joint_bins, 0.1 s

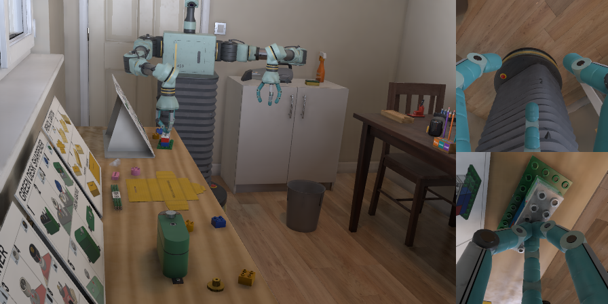R joints 82 12 -83 51 -133 107 100, 639 -111 69, 1 1 -100, 10 100 1, 0, tips 0 -6 146, 5 2 146, -4 2 146. L joints 90 82 -82 129 -125 118 1, 330 395 156, 0 0 -100, 99 -11 0, 76, tips 0 46 147, 39 -23 147, -40 -23 146. Torso joints 250. Base. Camera 2674 -160 598, -95 15 -29, 13 99 7

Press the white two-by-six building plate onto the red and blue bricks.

127 128 128 127 128 127 128 88 128 128 128 128 128 128 128 128 128 128 128 128 128 128 128 128 137 128 128 128 128 128 128 128 128 128 128 128 128 128
